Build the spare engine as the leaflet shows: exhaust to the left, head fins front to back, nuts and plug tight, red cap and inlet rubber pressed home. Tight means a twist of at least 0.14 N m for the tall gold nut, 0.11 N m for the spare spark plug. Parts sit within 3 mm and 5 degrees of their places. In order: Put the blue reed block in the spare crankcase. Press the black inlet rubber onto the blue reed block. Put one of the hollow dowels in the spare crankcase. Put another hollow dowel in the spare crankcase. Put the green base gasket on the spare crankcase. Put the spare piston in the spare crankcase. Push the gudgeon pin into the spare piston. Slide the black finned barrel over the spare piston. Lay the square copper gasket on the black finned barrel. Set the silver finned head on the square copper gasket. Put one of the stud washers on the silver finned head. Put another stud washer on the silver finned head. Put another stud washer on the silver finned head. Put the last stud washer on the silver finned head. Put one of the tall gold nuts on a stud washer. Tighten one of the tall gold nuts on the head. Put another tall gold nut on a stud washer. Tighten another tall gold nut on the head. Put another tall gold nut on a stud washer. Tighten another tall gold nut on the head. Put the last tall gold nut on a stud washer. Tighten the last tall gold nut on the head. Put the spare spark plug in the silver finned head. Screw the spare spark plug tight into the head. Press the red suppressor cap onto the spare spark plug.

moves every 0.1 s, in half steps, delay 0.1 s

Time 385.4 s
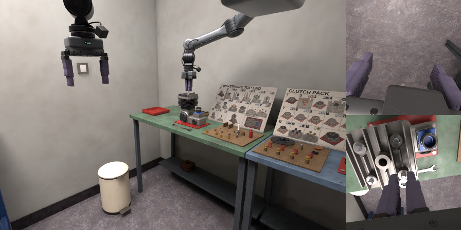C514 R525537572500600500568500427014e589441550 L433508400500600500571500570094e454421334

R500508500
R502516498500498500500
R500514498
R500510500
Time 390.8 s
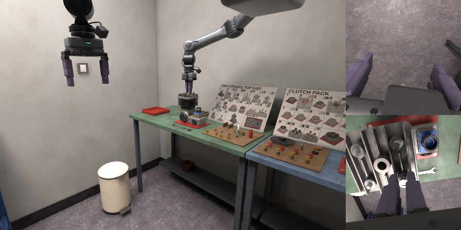C514 R526540573500600500569500428014e588442550 L433508400500600500571500570094e454421334

hold
hold
hold
R500506500
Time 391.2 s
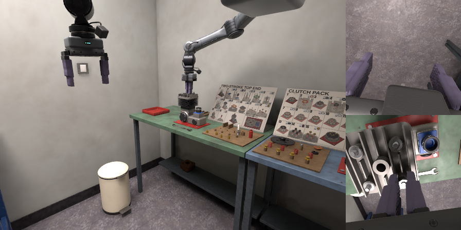C514 R526541573500600500569500428014e588442550 L433508400500600500571500570094e454421334

R500512500500500500514
R500508498500500500506
R498502500
hold
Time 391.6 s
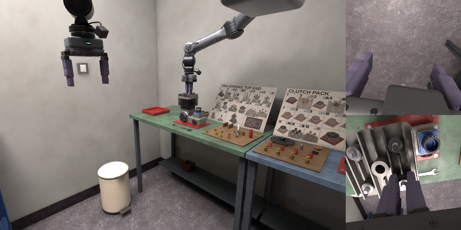C514 R526542573500600500569500428014e588443549 L433508400500600500571500570094e454421334

hold
hold
hold
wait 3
R502482500
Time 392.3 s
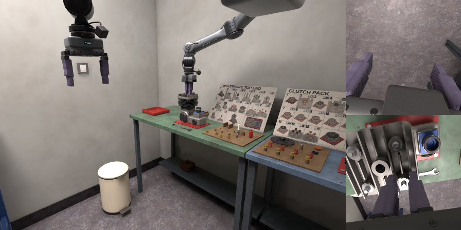C514 R526542573500600500569500428020e588443549 L433508400500600500571500570094e454421334

R505468493500500500505
R519472459500494500500
R535492419500486500500
R545522404500484500500
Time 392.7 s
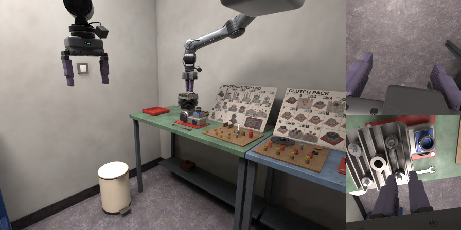C514 R529537566500600500571500430020e597442551 L432508400500600500571500570094e454421334

R543546408498486500500
R537566415498486500500e528528489
R532578422500488500500e517532485
R533582427500488500500
